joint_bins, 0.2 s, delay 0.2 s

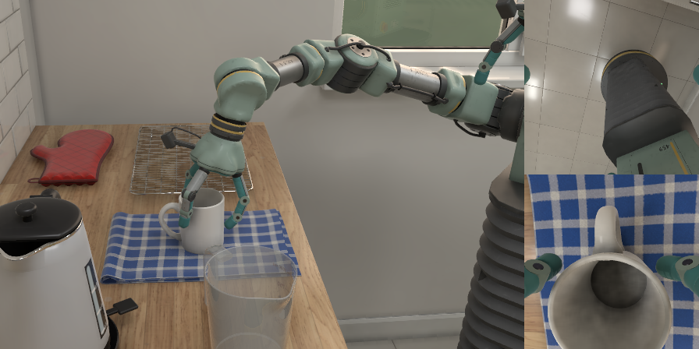R joints -63 142 45 43 -87 84 -38, 665 -502 977, 28 -13 -95, -95 -20 -25, 89, tips 0 -55 146, 44 25 146, -45 26 146. L joints 143 -12 -118 33 -95 154 -110, 451 -46 1257, 0 0 -100, 0 -100 0, 142, tips 0 82 147, 71 -41 147, -71 -41 147. Torso joints 256. Camera 1346 144 1494, -72 -55 -42, -61 79 3

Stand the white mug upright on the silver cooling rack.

128 128 128 128 128 128 128 139 128 132 128 126 127 128 126 129 128 128 128 128 128 128 128 127 255 128 128 128 128 128 128 128 128 128 128
